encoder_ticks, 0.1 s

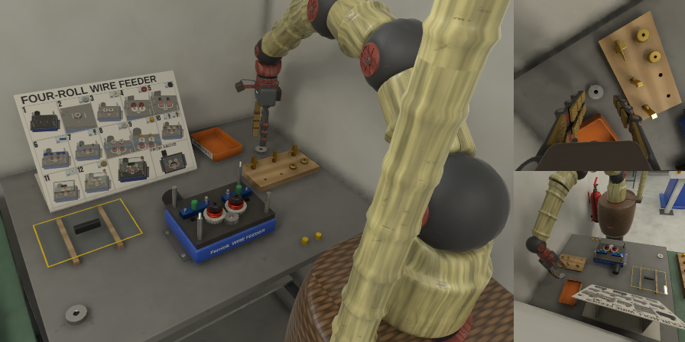R joints 12 56 20 49 0 56 97, 794 -155 69, -1 0 -100, -94 33 1, 60. Torso joints 281. Base. Camera -198 441 726, 71 -42 -57, -46 -88 8
2180,2683,2270,2609,2050,2680,3156,60,281,0,0,2048

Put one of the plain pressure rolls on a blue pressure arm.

2185,2708,2266,2590,2050,2674,3154,63,281,0,0,2048
